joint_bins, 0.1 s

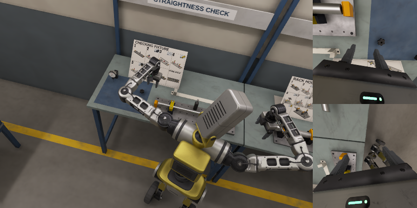R joints 129 64 -108 113 -68 100 -79, 370 -282 200, 0 0 -100, -80 -60 0, 100. L joints 106 88 -91 97 -87 104 16, 358 488 135, -1 0 -100, -10 99 0, 54. Torso joints 371. Base. Camera -634 -30 1348, 56 26 -79, 52 -85 8

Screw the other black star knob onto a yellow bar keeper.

128 128 128 128 128 128 128 231 126 130 128 122 126 127 133 125 128 128 128 128
